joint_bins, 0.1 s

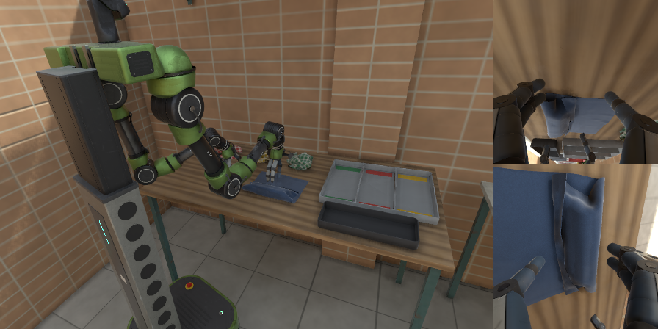R joints -1 17 98 5 -95 167, 545 -214 77, -33 -9 -94, -91 -25 34, 94, tips 0 -56 146, 12 54 147, -12 55 147. L joints -28 0 112 -15 -71 -131, 500 -3 63, 9 -32 -94, 97 26 1, 89, tips 0 53 146, 12 -53 147, -12 -53 147. Torso joints 651. Base. Camera -375 -928 771, 63 62 -47, 66 -74 -8

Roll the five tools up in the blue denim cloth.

131 131 123 131 138 126 150 128 130 128 128 125 128 128 126 128 126 140 114 124 125 126 144 128 126 128 128 130 128 128 130 128 128 128 128 128
